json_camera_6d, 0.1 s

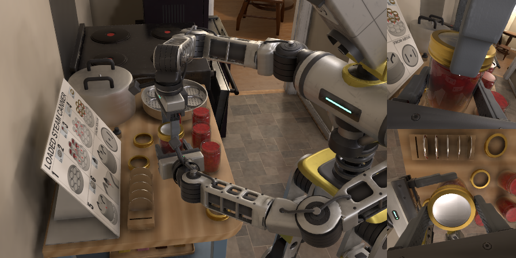R -62 1 1110, 0 81 59, -33 -56 76, 70. L -61 48 1150, -30 -41 86, 95 -18 24, 65. Base. Camera 891, 1 -81 -59
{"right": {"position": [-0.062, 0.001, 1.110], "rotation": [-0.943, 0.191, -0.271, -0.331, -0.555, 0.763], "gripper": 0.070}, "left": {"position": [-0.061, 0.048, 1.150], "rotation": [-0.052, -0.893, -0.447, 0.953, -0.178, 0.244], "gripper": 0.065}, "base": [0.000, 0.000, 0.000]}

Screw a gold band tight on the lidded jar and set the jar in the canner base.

{"right": {"position": [-0.062, 0.000, 1.111], "rotation": [-0.949, 0.181, -0.259, -0.316, -0.559, 0.767], "gripper": 0.058}, "left": {"position": [-0.062, 0.048, 1.150], "rotation": [-0.047, -0.895, -0.444, 0.950, -0.177, 0.256], "gripper": 0.062}, "base": [0.000, 0.000, 0.000]}
